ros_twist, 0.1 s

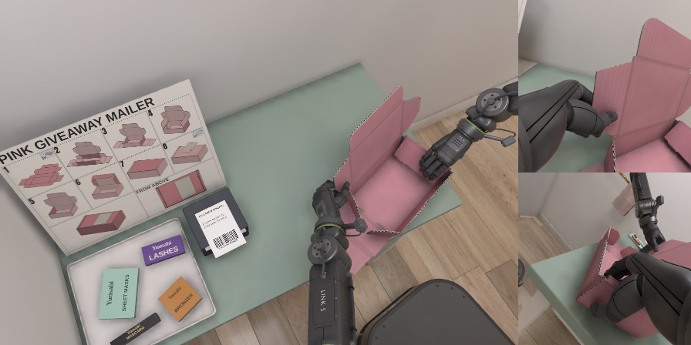R 458 -104 815, -2 20 -98, -8 98 20, 32, tips 13 19 104, 17 63 105, 3 64 105, -11 64 102, -23 64 92. L 546 140 878, 8 -86 -50, -100 -7 -5, 0, tips 23 -42 101, 19 -49 107, 4 -45 104, -10 -34 99, -23 -40 92. Base. Camera 372 501 1738, 34 -24 -91, -58 -81 0

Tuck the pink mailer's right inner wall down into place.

right_twist: {linear: {x: 0.000, y: 0.000, z: 0.000}, angular: {x: 0.00, y: 0.00, z: 0.00}}
right_gripper: {position: 0.019}
right_thumb: {thumb_x: 0.005, thumb_y: 0.065, thumb_z: -0.021}
right_index: {index_x: -0.001, index_y: -0.032, index_z: -0.008}
right_middle: {middle_x: 0.000, middle_y: -0.025, middle_z: -0.009}
right_ring: {ring_x: 0.005, ring_y: 0.010, ring_z: -0.001}
right_little: {little_x: 0.000, little_y: 0.015, little_z: 0.000}
left_twist: {linear: {x: -0.021, y: -0.003, z: -0.001}, angular: {x: 0.02, y: -0.09, z: 0.04}}
left_gripper: {position: 0.000}
left_thumb: {thumb_x: 0.000, thumb_y: 0.000, thumb_z: 0.000}
left_index: {index_x: 0.000, index_y: 0.000, index_z: 0.000}
left_middle: {middle_x: 0.000, middle_y: 0.000, middle_z: 0.000}
left_ring: {ring_x: 0.000, ring_y: 0.000, ring_z: 0.000}
left_little: {little_x: 0.000, little_y: 0.000, little_z: 0.000}
cmd_vel: {linear: {x: 0.000, y: 0.000}, angular: {z: 0.00}}
